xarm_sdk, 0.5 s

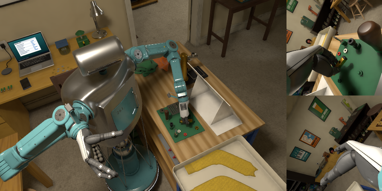R 408 -357 641, 93 37 0, 35 -89 -29, 96, tips 15 -12 123, 21 106 124, 4 106 125. L 390 232 59, 21 12 -97, -48 88 0, 9, tips 16 -35 124, 23 -59 125, 7 -58 125. Base. Camera 695 -556 1223, -42 54 -73, 85 51 -11
right.set_servo_cartesian([408.4, -357.4, 641.5, -89.6, -73.1, -68.7])
right.set_gripper_position(850)
right.move_thumb(15.0, -11.9, 123.1)
right.move_index(21.2, 105.6, 124.3)
right.move_middle(4.0, 106.2, 125.3)
left.set_servo_cartesian([389.5, 231.9, 59.2, 179.7, 13.9, -151.5])
left.set_gripper_position(79)
left.move_thumb(15.5, -34.7, 124.0)
left.move_index(23.4, -58.9, 125.0)
left.move_middle(6.9, -58.2, 125.1)
base.move(0.0, 0.0, 0.0)

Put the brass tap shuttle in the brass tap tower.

right.set_servo_cartesian([408.3, -357.4, 641.4, -89.6, -73.1, -68.7])
left.set_servo_cartesian([392.3, 248.4, 114.3, 179.9, 12.9, -149.6])
left.set_gripper_position(0)
left.move_thumb(16.5, -50.2, 118.9)
left.move_index(22.2, -52.0, 122.9)
left.move_middle(6.2, -50.1, 121.0)
base.move(-0.1, -0.1, 0.0)
